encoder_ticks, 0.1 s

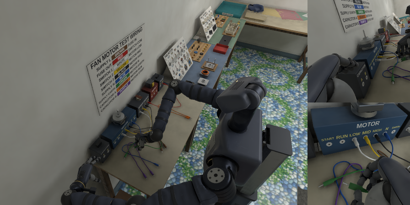R joints 84 15 -117 101 -139 76 -19, 532 -9 65, 22 39 -89, 67 -73 -15, 1, tips 18 34 106, 19 56 108, 7 44 67, -10 42 59, -22 40 53. L joints 64 31 -56 28 132 -85 -75, 638 242 152, -16 -58 -80, -44 76 -47, 96, tips 15 12 123, 21 -106 124, 4 -106 125, -13 -107 122, -28 -104 102. Torso joints 733. Camera 188 613 1166, 25 -67 -70, -93 -37 1
3004,2220,719,3201,466,2913,1833,1,18,34,106,19,56,108,7,44,67,-10,42,59,-22,40,53,2778,2406,1416,2371,3547,1079,1195,96,15,12,123,21,-106,124,4,-106,125,-13,-107,122,-28,-104,102,733

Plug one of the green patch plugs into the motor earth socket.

3005,2278,735,3230,491,2925,1869,0,18,37,104,19,52,105,7,44,64,-10,43,57,-22,41,51,2778,2406,1416,2372,3547,1080,1195,96,15,12,123,21,-106,124,4,-106,125,-13,-107,122,-28,-104,102,733
